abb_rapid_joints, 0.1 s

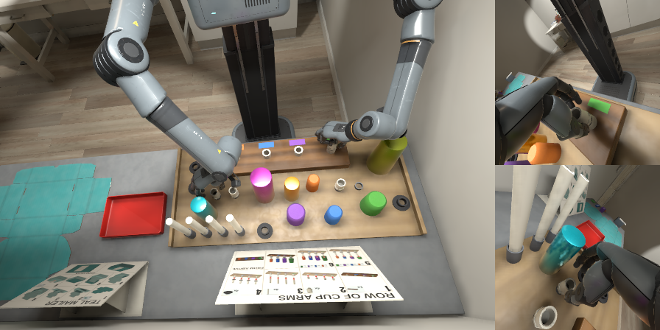R joints 86 29 -127 74 -98 68 -29, 509 -193 102, 0 0 -100, 16 -99 0, 50, tips 17 14 124, 27 80 125, 6 81 124, -16 80 121. L joints 29 63 -62 80 -72 71 58, 387 252 106, 1 0 -100, 62 79 1, 42, tips 17 -18 124, 26 -76 125, 6 -76 124, -13 -40 66. Torso joints 823. Base. Camera 848 23 948, -44 -9 -89, 9 99 -14
T_ROB_R: MoveAbsJ [85.9,28.6,-127.4,74.2,-98.2,67.7,-28.8], vmax, fine, tool0;
T_ROB_R: g_MoveTo 50.0;
T_ROB_R: Set_thumb [17.3,13.7,123.8];
T_ROB_R: Set_index [26.6,79.9,124.8];
T_ROB_R: Set_middle [5.6,80.5,124.4];
T_ROB_R: Set_ring [-15.6,80.3,121.2];
T_ROB_L: MoveAbsJ [28.6,63.5,-62.1,80.1,-71.7,71.1,57.8], vmax, fine, tool0;
T_ROB_L: g_MoveTo 41.9;
T_ROB_L: Set_thumb [16.9,-17.7,123.9];
T_ROB_L: Set_index [26.2,-76.1,124.6];
T_ROB_L: Set_middle [5.6,-76.1,124.0];
T_ROB_L: Set_ring [-13.1,-39.9,66.4];
Set_torso [823.1];
Set_base [0.0,0.0,0.0];

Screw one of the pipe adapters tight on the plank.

T_ROB_R: MoveAbsJ [86.0,28.6,-127.4,74.4,-98.2,67.7,-28.7], vmax, fine, tool0;
T_ROB_R: g_MoveTo 50.3;
T_ROB_R: Set_thumb [17.2,13.6,123.8];
T_ROB_R: Set_index [26.5,80.5,124.8];
T_ROB_R: Set_middle [5.6,80.9,124.7];
T_ROB_R: Set_ring [-15.8,80.0,121.1];
T_ROB_L: MoveAbsJ [18.9,69.8,-57.3,87.6,-64.7,53.0,73.7], vmax, fine, tool0;
T_ROB_L: Set_thumb [17.0,-17.7,123.9];
T_ROB_L: Set_index [26.3,-76.2,125.3];
T_ROB_L: Set_middle [5.6,-76.8,123.9];
T_ROB_L: Set_ring [-13.2,-39.9,66.5];
